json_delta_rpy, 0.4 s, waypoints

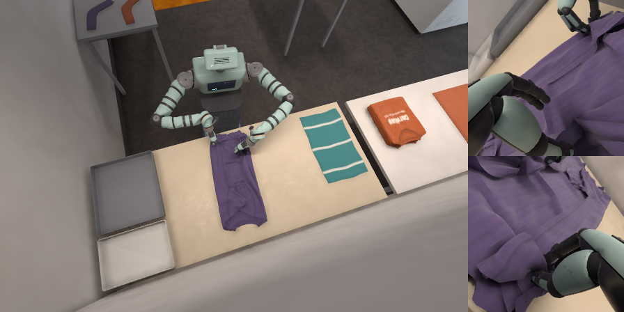R 460 -109 27, -7 -1 -100, 98 19 -7, 0, tips 15 37 103, 18 50 106, 2 48 105. L 571 57 71, 0 0 -100, -28 96 0, 58, tips 13 -4 105, 18 -74 105, 4 -75 105. Base. Camera 1085 -116 1430, -33 8 -94, 17 98 3

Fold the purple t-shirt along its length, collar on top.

{"right": {"position": {"x": 0.2, "y": -0.1, "z": -0.4}, "thumb": {"thumb_x": 2.4, "thumb_y": 28.5, "thumb_z": -17.1}, "index": {"index_x": -2.3, "index_y": -24.4, "index_z": -12.8}, "middle": {"middle_x": 1.9, "middle_y": -11.4, "middle_z": -6.5}}, "left": {"position": {"x": -0.7, "y": 0.8, "z": 6.5}, "rotation": {"roll": 0.0, "pitch": 0.1, "yaw": 0.2}, "grip": 0.71, "thumb": {"thumb_x": -0.2, "thumb_y": -0.5, "thumb_z": 0.0}, "index": {"index_x": 0.0, "index_y": -1.3, "index_z": 0.0}, "middle": {"middle_x": 0.0, "middle_y": 0.7, "middle_z": 0.0}}, "base": {"forward": -0.4, "left": 0.0, "turn_left": 0.0}}
